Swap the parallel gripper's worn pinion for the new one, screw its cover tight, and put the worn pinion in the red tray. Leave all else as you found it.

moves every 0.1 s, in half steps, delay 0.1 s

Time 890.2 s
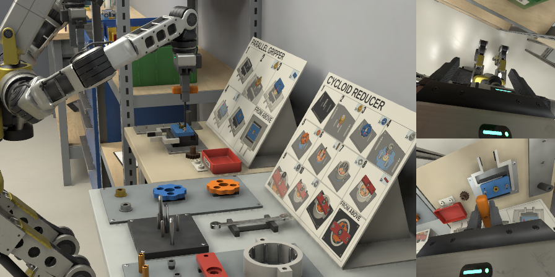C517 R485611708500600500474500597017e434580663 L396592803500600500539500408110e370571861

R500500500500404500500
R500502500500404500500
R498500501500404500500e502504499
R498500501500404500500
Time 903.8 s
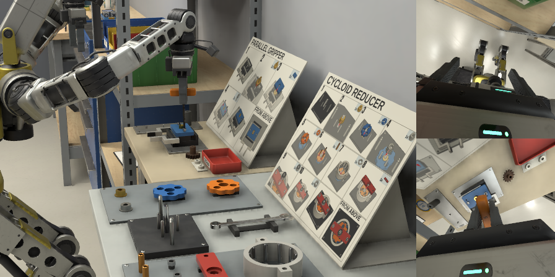C517 R484613708500600500490500400017e436585662 L396592803500600500539500408110e370571861

R500504500501600502500
R500504500501602502500
R500504500500602500500e500490503
R501504502500602500500
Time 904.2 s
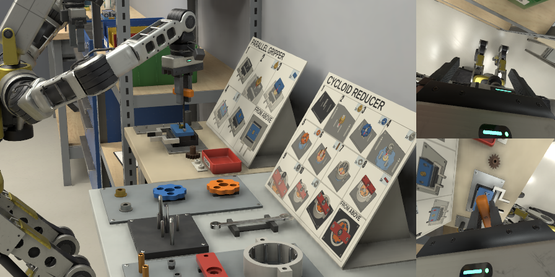C517 R485613708501600500419501442017e435583662 L396592803500600500539500408110e370571861

R502504499501604502500
R502504499501604502500e497490502
R500504500500602500500
R500504500500602500500
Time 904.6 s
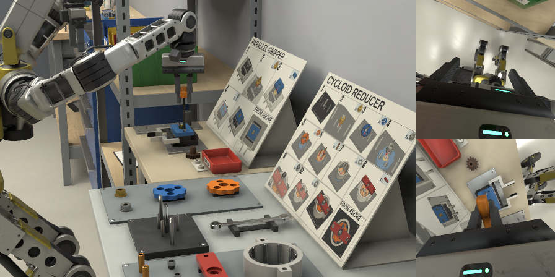C517 R485613708501600500401501516017e434581662 L396592803500600500539500408110e370571861

R502504499501602502500
R500504500501602502500
R501502502498602501500e495488503
R501502502498602501500
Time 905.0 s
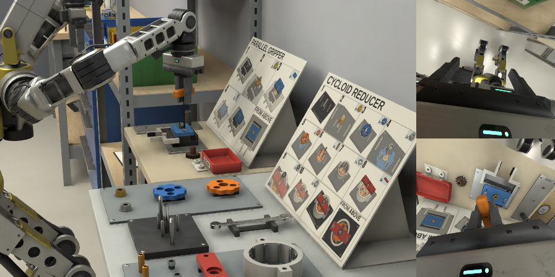C517 R485613708500600500441500581017e433580662 L396592802500600500539500408110e370571861

R500502500500602500500
R499502498502602499500e492490499
R500502497503602500500
R502502499501600502500
